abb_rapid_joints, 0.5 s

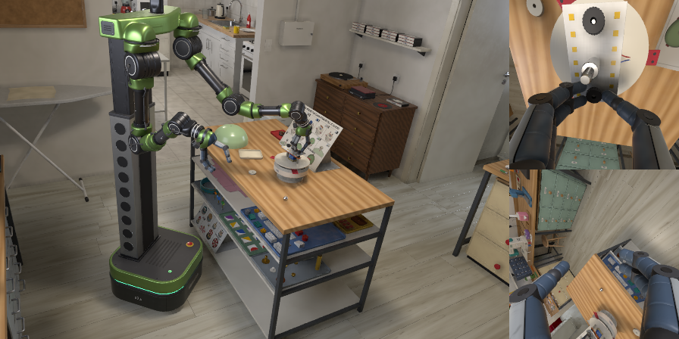R joints 27 -11 141 26 -55 154, 505 -362 325, 62 -12 -78, -78 -1 -62, 72, tips 0 -45 145, 12 44 147, -12 44 147. L joints -2 41 61 -26 -78 -132, 735 234 184, -6 -6 -100, 70 71 -9, 21, tips 0 20 145, 12 -19 146, -12 -17 146. Torso joints 717. Base. Camera 1009 -1756 1093, -22 86 -47, 95 29 9
T_ROB_R: MoveAbsJ [26.6,-10.5,140.6,26.1,-55.0,154.3], vmax, fine, tool0;
T_ROB_R: g_MoveTo 72.2;
T_ROB_R: Set_thumb [0.0,-45.0,145.1];
T_ROB_R: Set_index [11.5,44.1,146.6];
T_ROB_R: Set_middle [-11.5,44.4,146.8];
T_ROB_L: MoveAbsJ [-2.1,40.8,61.3,-25.7,-77.9,-132.3], vmax, fine, tool0;
T_ROB_L: g_MoveTo 20.6;
T_ROB_L: Set_thumb [0.0,19.6,144.8];
T_ROB_L: Set_index [11.5,-18.8,146.0];
T_ROB_L: Set_middle [-11.5,-17.4,145.6];
Set_torso [717.1];
Set_base [0.0,0.0,0.0];

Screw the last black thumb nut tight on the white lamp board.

T_ROB_R: MoveAbsJ [26.7,-10.5,140.7,26.1,-55.0,154.3], vmax, fine, tool0;
T_ROB_R: g_MoveTo 72.7;
T_ROB_R: Set_thumb [0.0,-45.0,145.2];
T_ROB_R: Set_index [11.5,44.2,146.5];
T_ROB_R: Set_middle [-11.5,44.8,146.8];
T_ROB_L: MoveAbsJ [-3.2,55.0,34.7,-33.9,-102.4,-71.8], vmax, fine, tool0;
T_ROB_L: g_MoveTo 22.5;
T_ROB_L: Set_thumb [0.0,20.4,144.1];
T_ROB_L: Set_index [11.5,-19.9,146.0];
T_ROB_L: Set_middle [-11.5,-19.2,145.6];
Set_base [0.2,0.0,0.0];
